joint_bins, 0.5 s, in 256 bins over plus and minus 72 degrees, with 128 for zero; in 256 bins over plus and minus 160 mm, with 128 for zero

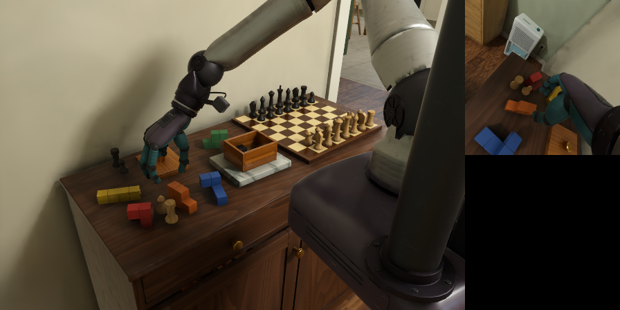R joints 20 60 55 101 -19 29 -68, 468 257 87, 0 0 -100, -12 99 0, 47, tips 15 17 124, 23 78 125, 6 78 125, -10 40 66, -21 39 59. Torso joints 678. Base. Camera -211 449 537, 77 -39 -51, -46 -89 -1

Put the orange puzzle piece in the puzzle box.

130 137 130 121 123 144 110 120 128 128 128 128 127 128 128 127 128 128 128 129 128 128 128 128 128 128 128
